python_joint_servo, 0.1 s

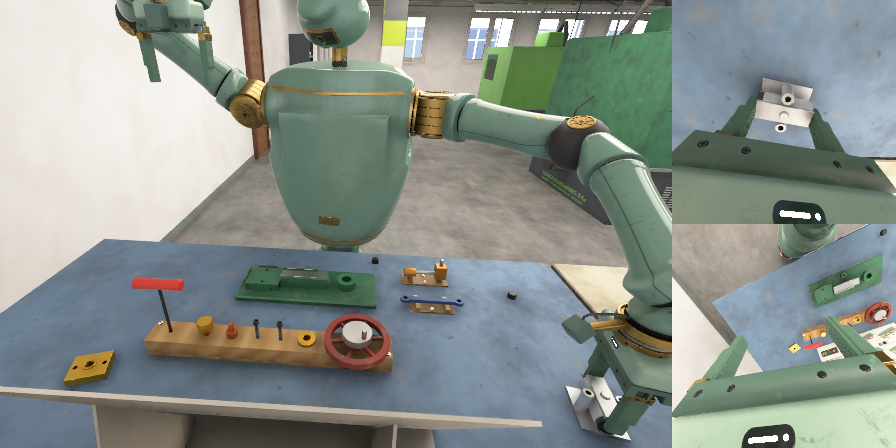R joints 165 50 -116 110 -90 132 -173, 327 -251 426, 0 0 -100, 0 100 0, 110. L joints 99 54 -119 56 130 -82 109, 536 517 34, 0 0 -100, -100 4 0, 69. Torso joints 343. Base. Camera 926 205 473, -86 -21 -46, -24 97 2
right.servo_j([2.873, 0.880, -2.024, 1.916, -1.578, 2.300, -3.011])
right.gripper.move(0.110)
left.servo_j([1.731, 0.949, -2.071, 0.978, 2.276, -1.428, 1.907])
left.gripper.move(0.069)
torso.move(0.343)
base.move(0.000, 0.000, 0.000)

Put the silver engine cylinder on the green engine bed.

right.servo_j([2.873, 0.879, -2.024, 1.915, -1.578, 2.300, -3.011])
left.servo_j([1.729, 0.947, -2.071, 0.976, 2.277, -1.427, 1.906])
left.gripper.move(0.060)
